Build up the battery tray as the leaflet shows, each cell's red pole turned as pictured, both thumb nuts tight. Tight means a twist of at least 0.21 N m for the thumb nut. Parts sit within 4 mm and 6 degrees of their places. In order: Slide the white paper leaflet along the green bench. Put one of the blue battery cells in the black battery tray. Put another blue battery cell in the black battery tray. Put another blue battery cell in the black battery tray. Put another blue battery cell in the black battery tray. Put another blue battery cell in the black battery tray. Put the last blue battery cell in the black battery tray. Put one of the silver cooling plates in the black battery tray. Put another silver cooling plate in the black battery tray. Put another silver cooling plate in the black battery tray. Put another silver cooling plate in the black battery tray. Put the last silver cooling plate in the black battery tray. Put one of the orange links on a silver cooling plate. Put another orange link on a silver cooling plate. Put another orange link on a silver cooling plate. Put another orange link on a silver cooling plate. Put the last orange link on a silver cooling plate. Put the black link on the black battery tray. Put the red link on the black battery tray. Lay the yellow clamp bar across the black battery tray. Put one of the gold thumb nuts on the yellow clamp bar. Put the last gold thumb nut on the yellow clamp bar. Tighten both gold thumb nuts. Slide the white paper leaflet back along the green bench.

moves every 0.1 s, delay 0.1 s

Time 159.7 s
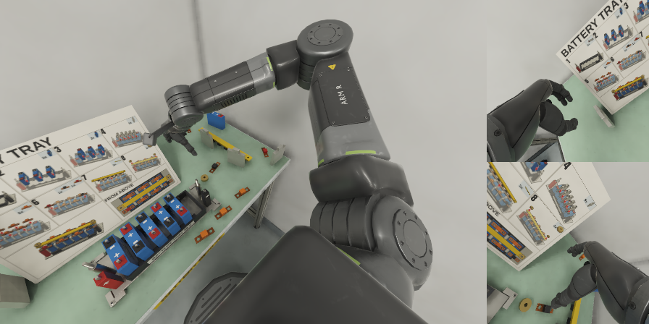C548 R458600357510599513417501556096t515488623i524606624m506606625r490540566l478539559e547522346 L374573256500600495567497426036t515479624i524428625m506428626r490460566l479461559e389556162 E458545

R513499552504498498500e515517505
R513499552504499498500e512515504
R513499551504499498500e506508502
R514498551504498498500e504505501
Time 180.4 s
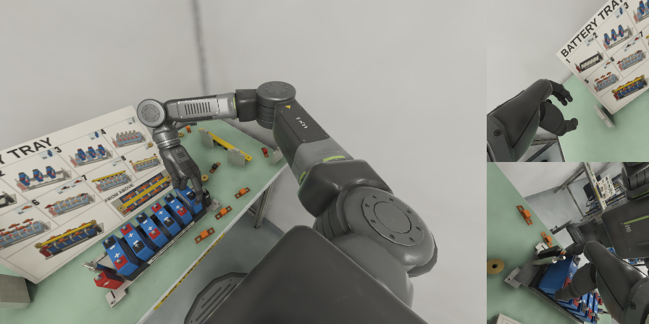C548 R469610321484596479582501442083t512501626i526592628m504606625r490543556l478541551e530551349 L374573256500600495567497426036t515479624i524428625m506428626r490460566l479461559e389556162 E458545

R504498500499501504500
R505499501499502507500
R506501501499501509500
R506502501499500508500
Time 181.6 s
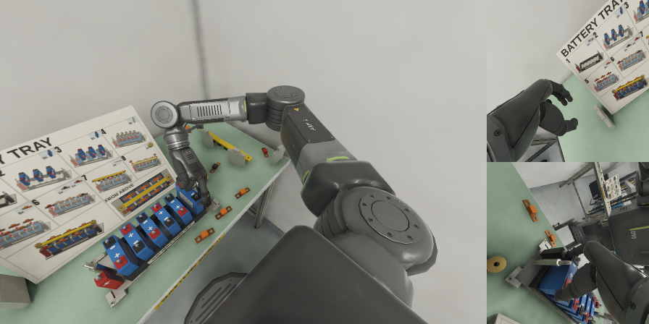C548 R471612321475593474582507444083t512500625i526591628m505605625r490543556l478541551e537553350 L374573256500600495567497426036t515479624i524428625m506428626r490460566l479461559e389556162 E458545

R501501499500504496500t503539498i494496500m504467498
R499502499501502495500
R497503497502500494500
R495503497503499494500
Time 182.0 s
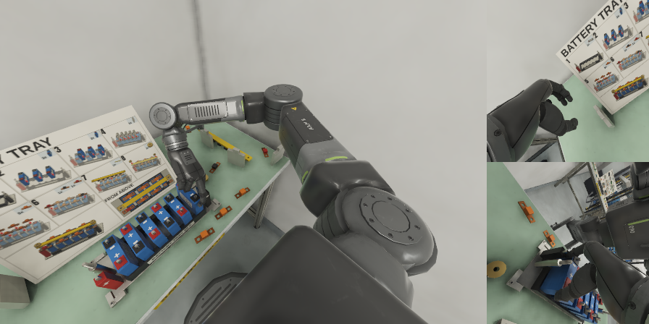C548 R470614321479595477580503440083t512500625i525591628m505605625r490543556l478541551e535553349 L374573256500600495567497426036t515479624i524428625m506428626r490460566l479461559e389556162 E458545

R496502497502499496500
hold
hold
hold
R502501499
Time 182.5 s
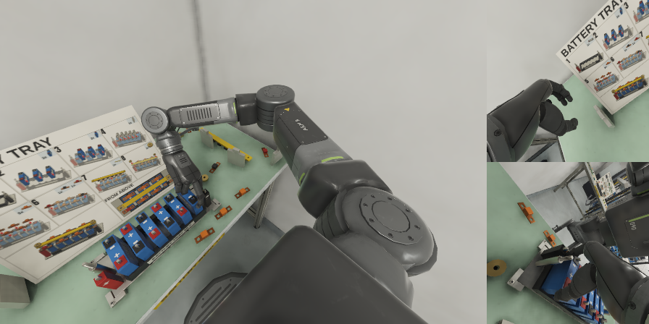C548 R469615320484596479581500441083t512500625i526591628m505605625r490543556l478541551e530553348 L374573256500600495567497426036t515479624i524428625m506428626r490460566l479461559e389556162 E458545

R502505499
R502506500
R501506500t502529500i497497501m502474500
Rt500510501i498499500m502491501
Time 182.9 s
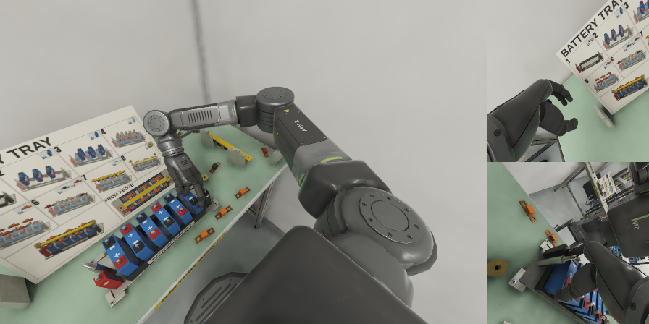C548 R470617320484596479581500441083t512500625i526591628m505605625r490543556l478541551e530554348 L374573256500600495567497426036t515479624i524428625m506428626r490460566l479461559e389556162 E458545

Rt500499500i500501500m500501500
R502499499500500500500
R502498499t499498500i500501500
R502496500t500499500
R502493500t500499500i499501500
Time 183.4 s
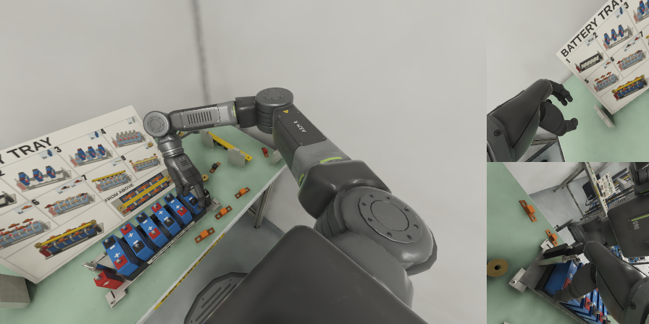C548 R469618320485596479581500441088t513496625i526592628m505607625r490543556l478541551e530555348 L374573256500600495567497426036t515479624i524428625m506428626r490460566l479461559e389556162 E458545

R501483500
R502473501500501500500e502485501
R506469508501506499500t500501500i499501500e509481502
R512472516503511497500t502499499i498509497m502497500r500497510l501498509
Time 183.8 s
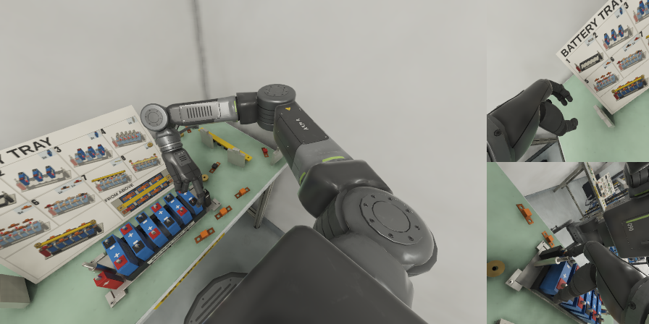C548 R470611320484596479581500441089t513495625i526593628m505606625r490543556l478541551e531551349 L374573256500600495567497426036t515479624i524428625m506428626r490460566l479461559e389556162 E458545

R517479521504515496500t502504499i498503497m502491500
R520486523505517495500t502509499i499498498m501488500
R520489523504517495500t501511500m500488500
R520490523504517495500t500512500i500492499m500488500
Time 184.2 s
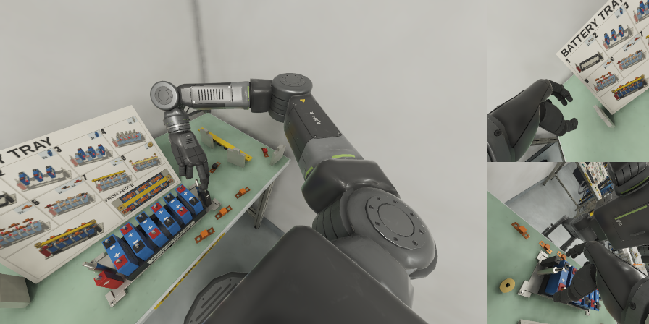C548 R476602329486598487567500426081t515500624i524595626m506598625r490540565l479539559e539546350 L374573256500600495567497426036t515479624i524428625m506428626r490460566l479461559e389556162 E458545

R519491524504517495500t500513500i500490500m500488500e524491500
R519493524504518494500t500512500i500489500m500488500
R518493524503517494500t500510500i500488500m500488500
R519493525503517494500t500507500i500488500m500488500
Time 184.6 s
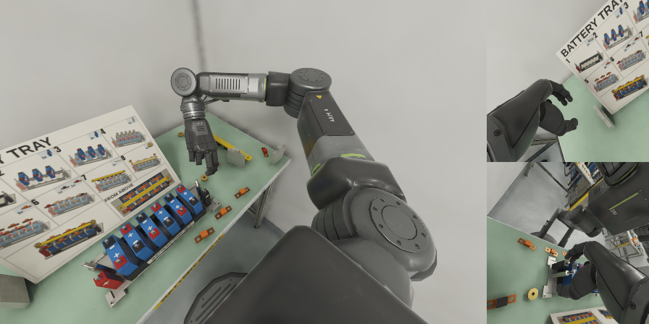C548 R485599339492600495547500412053t515515624i524584626m506583625r490540566l479539560e549543350 L374573256500600495567497426036t515479624i524428625m506428626r490460566l479461559e389556162 E458545

R518492525503517494500t500502500i500495500m500495500
R518492525502518494500t500502500i500495500m500496500
R517493522501516494500t500502499
R515493519501514495500t501513497i499492498m500493498r500500498l500500498e511495498
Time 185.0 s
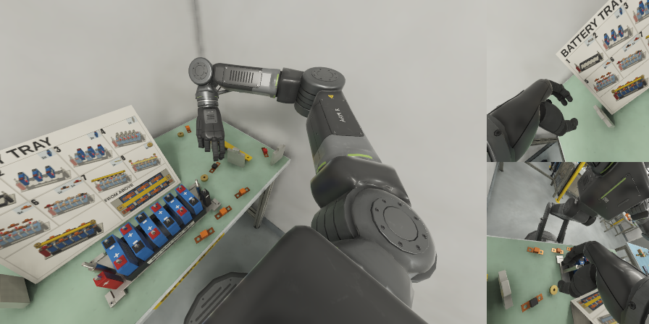C548 R493596349500600500523500403038t515521624i524574626m506573625r490540566l479539560e556542350 L374572256500600495567497426036t515479624i524428625m506428626r490460566l479461559e389556162 E458545

R512494515501511496500t500502500i500498500m500499500r500500501l500499500e506494499
R509495510501508497500t500498501i500501500r500500501
R506497505500504498500l500500501
hold
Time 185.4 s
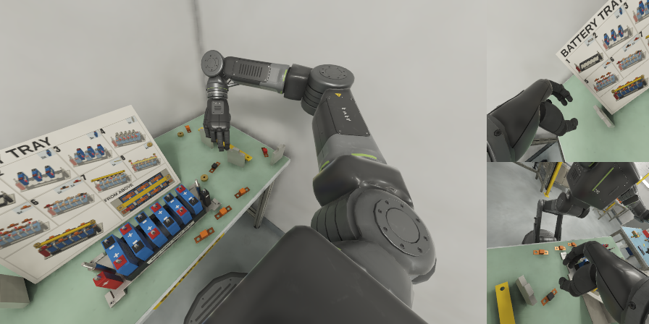C548 R499593355506600500506500400029t515525624i523570625m506570625r490540566l479539559e559541349 L374572256500600495567497426036t515479624i524428625m506428626r490460566l479461559e389556162 E458545

hold
R500500499501500500500
hold
hold
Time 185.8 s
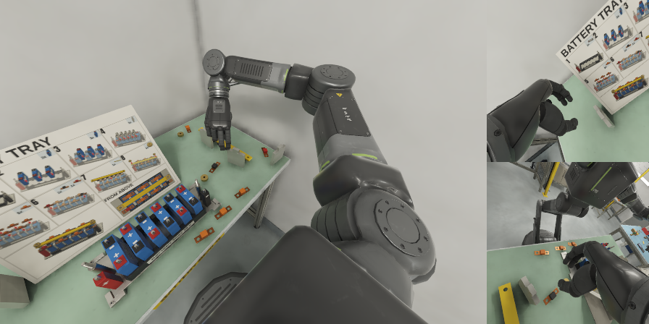C548 R499593356507600500505500400033t515523624i524571625m506571625r490540566l479539560e559541349 L374572256500600495567497426036t515479624i524428625m506428626r490460566l479461559e389556162 E458545

B500501500
B499508500
B498520500
B497527500
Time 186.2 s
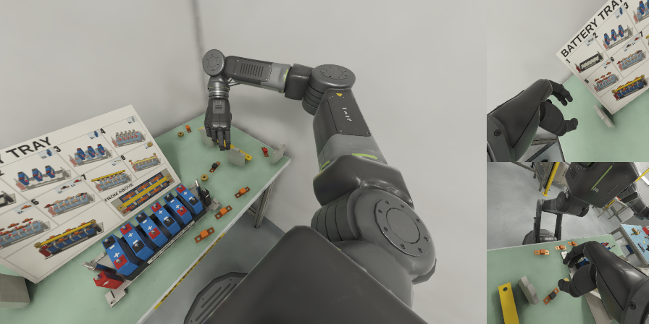C548 R499593356507600500505500400033t515523624i524571625m506571625r490540566l479539560e559541348 L374572256500600495567497426036t515479624i524428625m506428626r490460566l479461559e388556161 E458545

B497523500
hold
hold
hold
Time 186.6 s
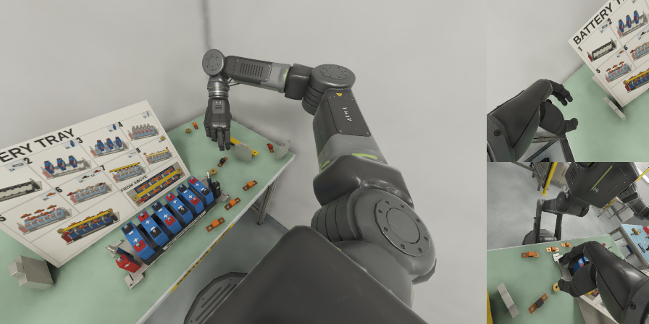C547 R500592357508600501505501400033t515523624i524571625m506571625r490540566l479539560e561541351 L375573257501600496567497426036t515479624i524428625m506428626r490460566l479461559e391556164 E458545

hold
hold
hold
hold
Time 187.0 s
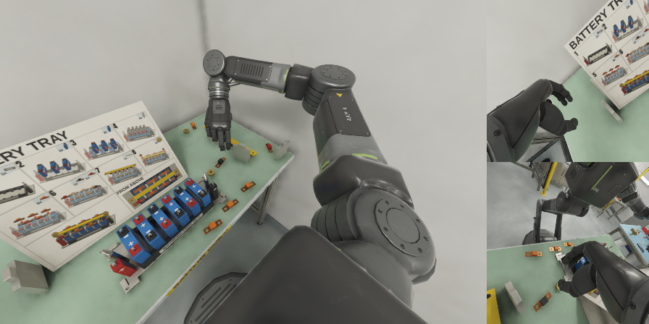C548 R499593356507600500505500400033t515523624i524571625m506571625r490540566l479539560e559541348 L374572256500600495567497426036t515479624i524428625m506428626r490460566l479461559e388556161 E458545

hold
R502499501
hold
hold
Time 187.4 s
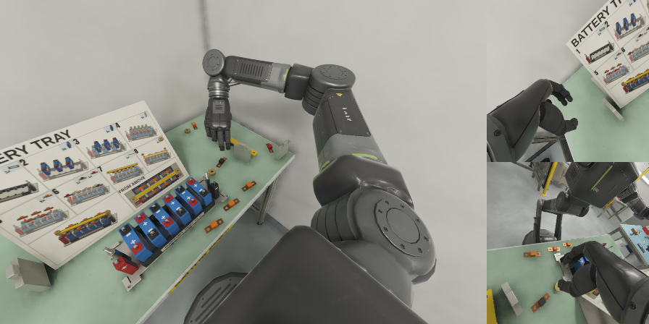C548 R499593356507600500505500400033t515523624i524571625m506571625r490540566l479539560e560541349 L374572256500600495567497426036t515479624i524428625m506428626r490460566l479461559e389556162 E458545

Re501495499
Re499488499
Re498483498 Le500498500
Re496480497
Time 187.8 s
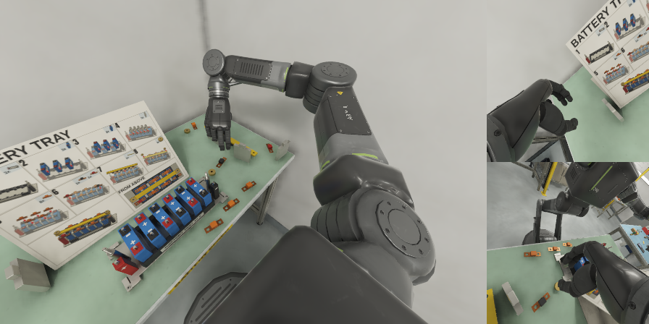C548 R499593356507600500505500400033t515523624i524571625m506571625r490540566l479539560e559538349 L374572256500600495567497426036t515479624i524428625m506428626r490460566l479461559e389556162 E458545

Re497480496
R500499499e496481496
Re494481496
R501499499e494480495
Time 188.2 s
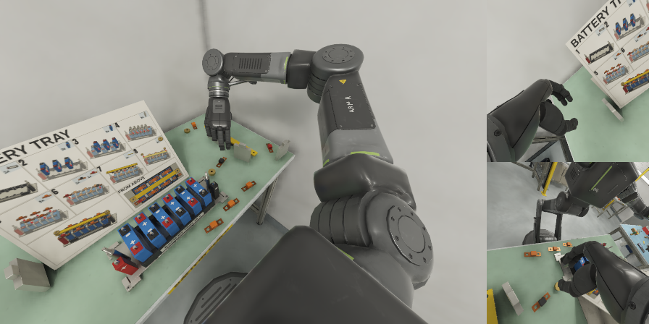C548 R499593356507600500505500400033t515523624i524571625m506571625r490540566l479539560e558530347 L374572256500600495567497426036t515479624i524428625m506428626r490460566l479461559e389555162 E458545

Re495485496
hold
hold
hold
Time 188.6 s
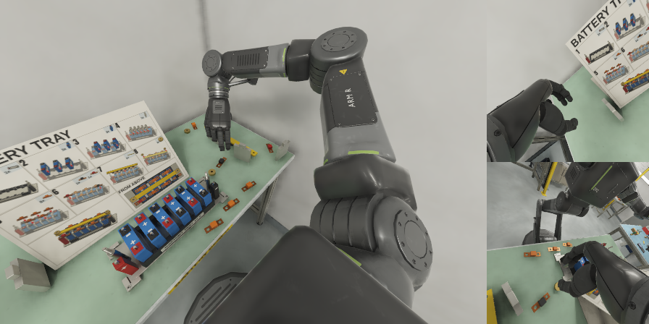C548 R499593356507600500505500400033t515523624i524571625m506571625r490540566l479539560e556524346 L374572256500600495567497426036t515479624i524428625m506428626r490460566l479461559e389555162 E458545

R506500506500504498500
R511501513500509496500e507512503
R515502520500514495500e511518504
R518504524499517494500e510519504
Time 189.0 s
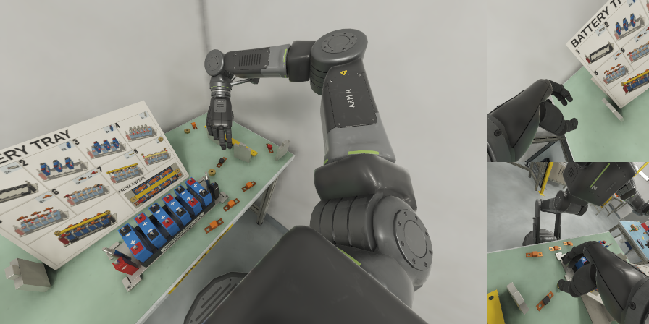C548 R501593359510600500499500400033t515523624i524571625m506571625r490540566l479539560e557526346 L374572256500600495567497426036t515479624i524428625m506428626r490460566l479461559e389555162 E458545

R520505526499518494500e509517503
R521507525499518493500
R520508524499517494500
R518510522498515494500e502513502
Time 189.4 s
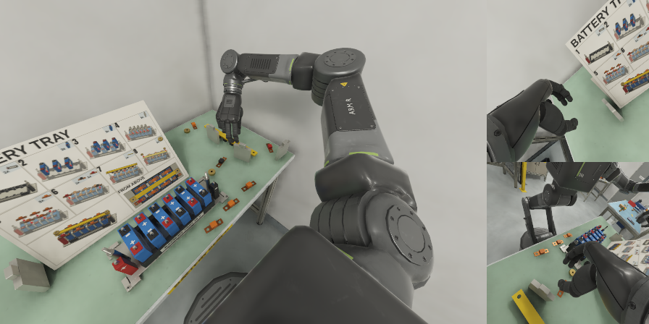C548 R510595368518598495474500403033t515523624i524571625m506571625r490540566l479539560e561533347 L374572256500600495567497426036t515479624i524428625m506428626r490460566l479461559e389555162 E458545

R512514515499511496500e500514503
R506517508500506498500
R502512502
R500504500
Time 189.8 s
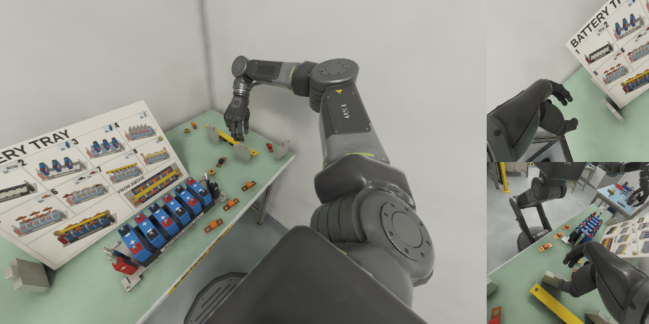C548 R515601374522597489458500409033t515523624i524571625m506571625r490540566l479539560e561538348 L374572256500600495567497426036t515479624i524428625m506428626r490460566l479461559e389555162 E458545

hold
hold
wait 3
R500498498
hold
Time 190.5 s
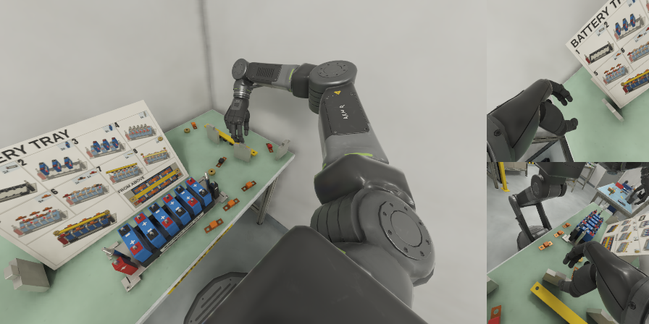C548 R515602374522597490458500409033t515523624i524571625m506571625r490540566l479539560e561539348 L374572256500600495567497426036t515479624i524428625m506428626r490460566l479461559e389555162 E458545

hold
hold
R500509499
R499518498499501500500
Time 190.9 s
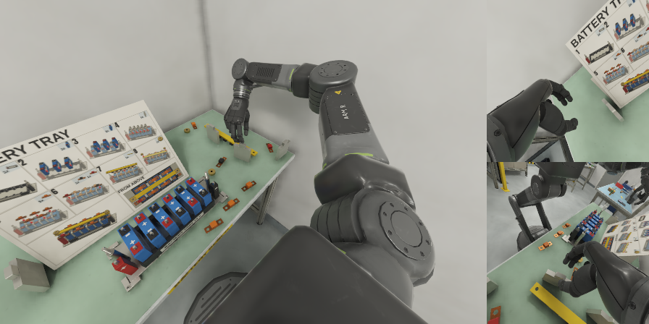C548 R515602374522597490458500409033t515523624i524571625m506571625r490540566l479539560e561539348 L374572256500600495567497426036t515479624i524428625m506428626r490460566l479461559e389555162 E458545

R499521498
R499517499500501500500t500504500i500498500m500497500
R500511499t500506500i500496500m500495500
R500504499t500506500i500496500
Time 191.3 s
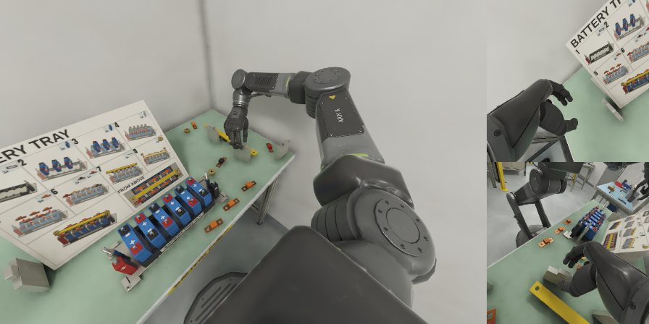C548 R514610373523597488457499410031t515524625i524570625m506570625r490540566l479539560e560542349 L374572256500600495567497426036t515479624i524428625m506428626r490460566l479461559e389555162 E458545

Rt500505500i500496500m500495500
Rt500505500i500496500m500495500
Rt500504500i500496500m500495500
Rt500504500i500495500m500495500
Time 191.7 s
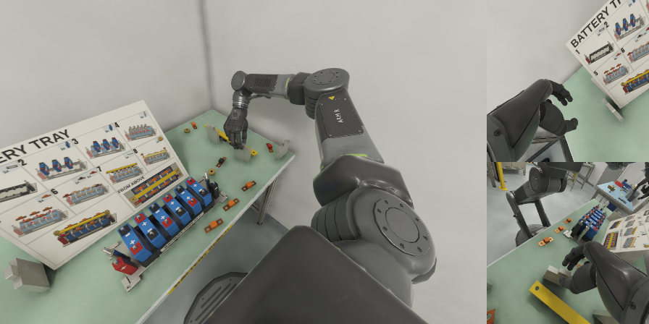C548 R514611373522597489457499410018t515531625i524565625m506563625r490540566l479539560e560543349 L374572256500600495567497426036t515479624i524428625m506428626r490460566l479461559e389555162 E458545

Rt500505500i500495500m500495500
Rt500505500i500495500m500495500
Rt500500499i500495500m500499500
Rt500499499i500495500
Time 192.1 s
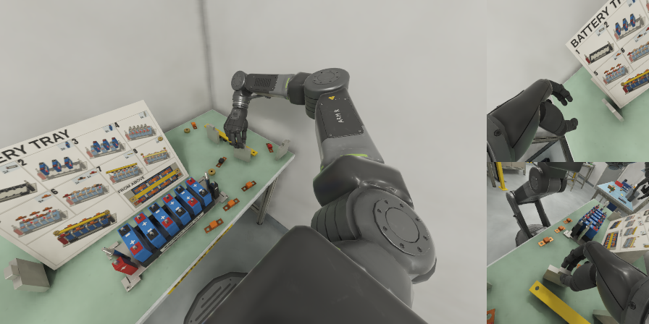C548 R514611373522597489457499410010t515534625i524559625m506559626r490540566l479539560e560543349 L374572256500600495567497426036t515479624i524428625m506428626r490460566l479461559e389555162 E458545

Rt500504499i500499500m500498499
Rt501513497i499498499m500494498r500500498l500500499
Rt502521493i499494497m499491496r500500497l501500497
Rt502524491i498490496m499489495
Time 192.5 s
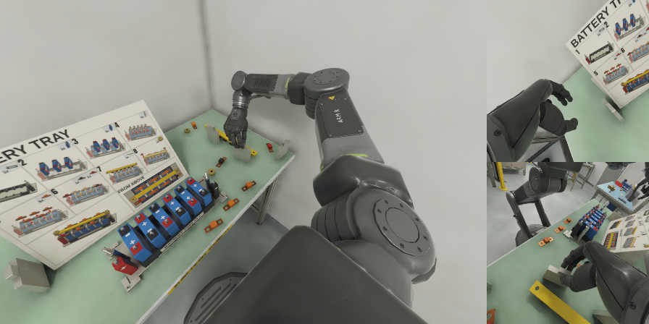C548 R514611373522597489457499410008t515535624i524558626m507558626r490540565l479539559e560543349 L374572256500600495567497426036t515479624i524428625m506428626r490460566l479461559e389555162 E458545

Rt502522492r500500497
R501497499m499488494r500500497l501500497
R500493499
R497484495r500500497
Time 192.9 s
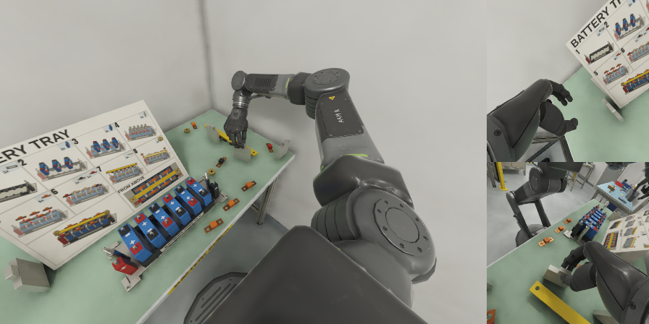C548 R514611373523597489457499410007t515536624i523558625m506558625r490540562l479539556e560543349 L374572256500600495567497426036t515479624i524428625m506428626r490460566l479461559e389555162 E458545

R493474489500501500500r500500497l500500498e504486498
R485468477500503500500e509483497
R477467467500504500500e508484496
R473469461500505500500r500501498l500501498e508487496
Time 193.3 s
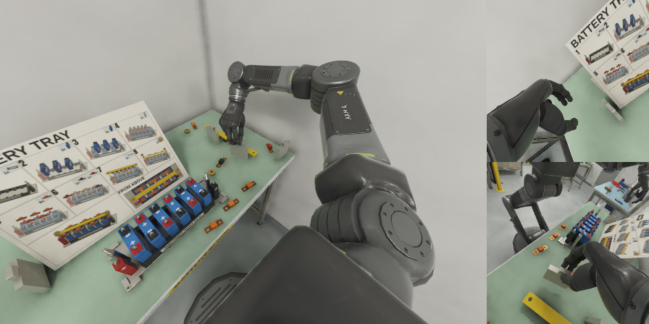C548 R509601367522597488454500411007t515536624i523558625m505558625r491540559l479539553e562538348 L374572256500600495567497426036t515479624i524428625m506428626r490460566l479461559e389555162 E458545

R472469460499505501500e503486497
R471470458499506501500e501486497
R471471458499506501500t502521492r499501499l500501499e499486497
R471473458499505501500e496485497
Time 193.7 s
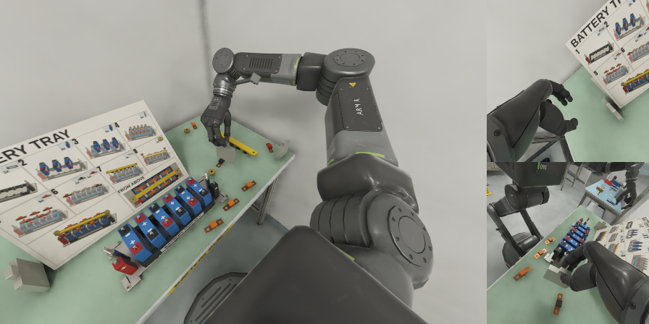C548 R497589350521597486448499415007t515536624i523558625m505558625r491540557l479540552e564532346 L374572256500600495567497426036t515479624i524428625m506428626r490460566l479461559e389555162 E458545

R472474459500505500500
R472476460500505500500r500502499l500501500
R471477462499505501500e487496501
R473484462499505501500e486497501
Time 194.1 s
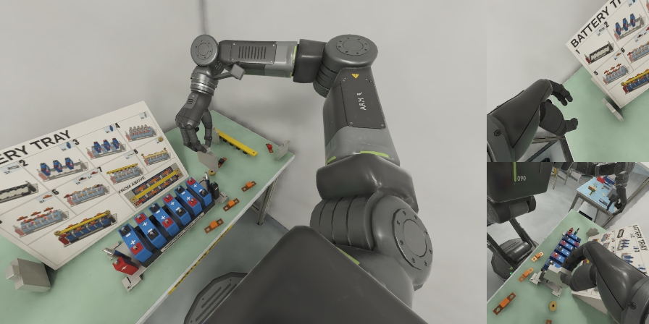C548 R485579333520597485442499419007t515536624i523558625m505558625r490542556l478542551e561527346 L374572256500600495567497426036t515479624i524428625m506428626r490460566l479461559e389556162 E458545

R476495464499505501500e486495500
R481511471500504501500e487499501
R487523480e490506503
R495528491e494508503
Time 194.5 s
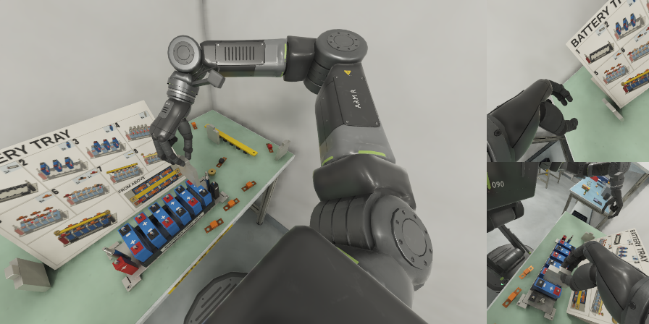C548 R475580319519597483437499422007t515536624i523558625m505558625r490543556l478542551e555525346 L374572256500600495567497426036t515479624i524428625m506428626r490460566l479461559e389555162 E458545

R499524497499501500500
R501515500
R502505499
R502500499
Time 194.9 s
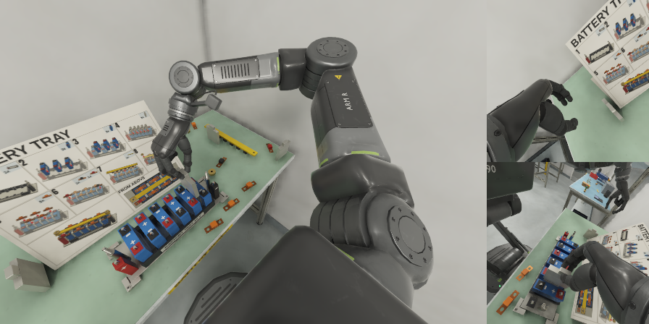C548 R474588317519597482436498423007t515536624i523558625m505558625r490543556l478542551e553528347 L374572256500600495567497426036t515479624i524428625m506428626r490460566l479461559e389555162 E458545

hold
hold
R502500500500498500500
R502501501499497500500
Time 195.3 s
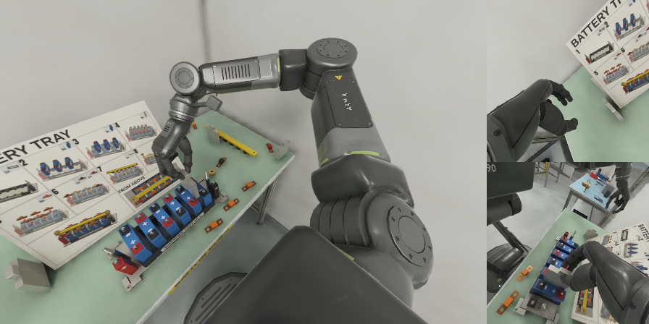C548 R474589317519597482436498423007t515536624i523558625m505558625r490543556l478542551e553529347 L374572256500600495567497426036t515479624i524428625m506428626r490460566l479461559e389555162 E458545

R502501501499497500500
R501500500
R501501499
R501503499t501520492i498489495
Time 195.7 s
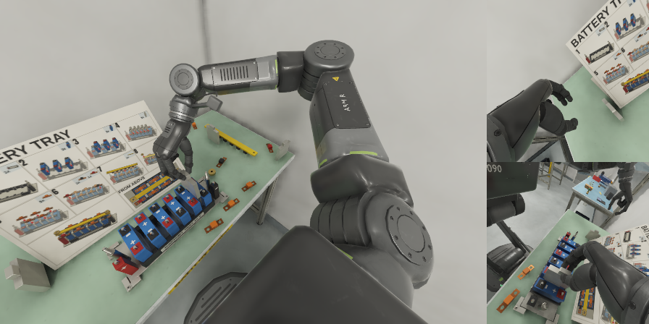C548 R474590317519596482439497421007t515536624i523558625m505558625r490543556l478542551e552530348 L374572256500600495567497426036t515479624i524428625m506428626r490460566l479461559e389555162 E458545

R502503500
R502503500
R502503500
R502504499
